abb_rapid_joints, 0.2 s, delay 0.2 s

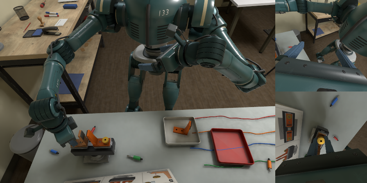R joints 81 21 -76 52 -103 94 69, 614 -191 938, 0 0 -100, -63 -77 0, 23. L joints 62 38 -35 111 -53 89 -39, 336 63 1155, -40 -77 -49, -89 45 3, 110. Torso joints 395. Base. Camera 780 153 1502, -61 -22 -76, -27 96 -7
T_ROB_R: MoveAbsJ [81.4,21.2,-75.8,52.4,-103.2,93.6,69.0], vmax, fine, tool0;
T_ROB_R: g_MoveTo 22.7;
T_ROB_L: MoveAbsJ [61.9,37.6,-35.4,110.7,-52.8,89.0,-39.4], vmax, fine, tool0;
T_ROB_L: g_MoveTo 110.0;
Set_torso [395.4];
Set_base [0.0,0.0,0.0];

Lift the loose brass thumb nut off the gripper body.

T_ROB_R: MoveAbsJ [82.7,20.9,-78.5,51.5,-101.1,92.9,16.2], vmax, fine, tool0;
T_ROB_R: g_MoveTo 0.0;
